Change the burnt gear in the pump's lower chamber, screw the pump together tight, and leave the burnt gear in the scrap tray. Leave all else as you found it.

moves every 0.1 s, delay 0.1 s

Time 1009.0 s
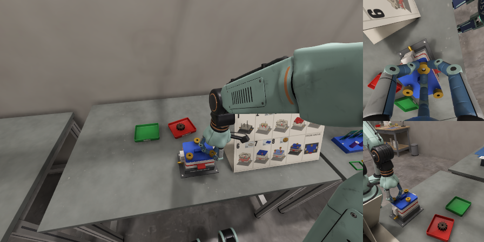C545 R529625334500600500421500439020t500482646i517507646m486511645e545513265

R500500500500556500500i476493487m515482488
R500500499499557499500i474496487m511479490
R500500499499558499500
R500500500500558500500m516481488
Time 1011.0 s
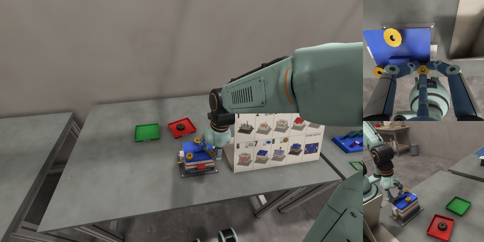C545 R529625335500600500588500452020t500483646i514507645m482509646e545513265

R499500498500553499500
R498501498500533500500t500517492i479497490m521482485
R498500498500511500500
Ri478499489m520480485
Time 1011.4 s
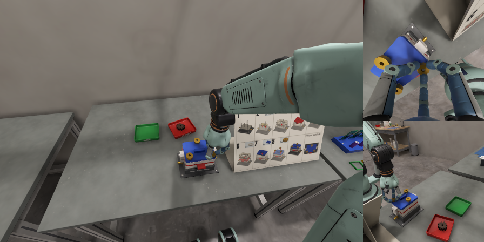C545 R530625335500600500544500410020t500482646i515506645m483510646e545513265

hold
Rt500513494i485495492m515484489
R499500499500498501500t500504498i494500498m505494497
R499500499500496501500t500499500i501501500m499501500
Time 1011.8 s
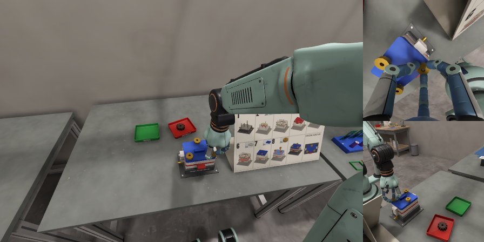C545 R530625335501600500544500410020t500482646i516506645m483510646e545513265

R499498499500492500500t500497500i502502500m497502500
R499495499500486500500t500496500i504503500m496502500
R499491499500472500500t500494499i504505500m495502500
R500489500500459500500t500495500i504505501m497501501
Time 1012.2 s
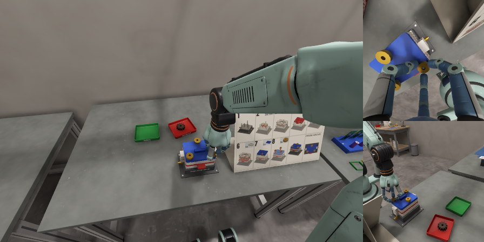C545 R529623334500600500559500419028t500478647i519508646m480513646e546512264

R500493500499453500500t500497500
R500498500500454500500i501502501
R500500500500453501500
R500500500500453501500
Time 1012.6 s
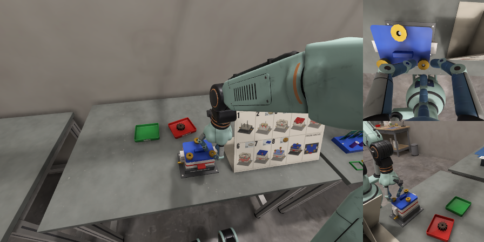C545 R529621334500600501597500477035t500474646i522513647m478513647e546512262

R500500501500453500500
R500500500500452500500
R500503500500453500500
R500506500500455500500
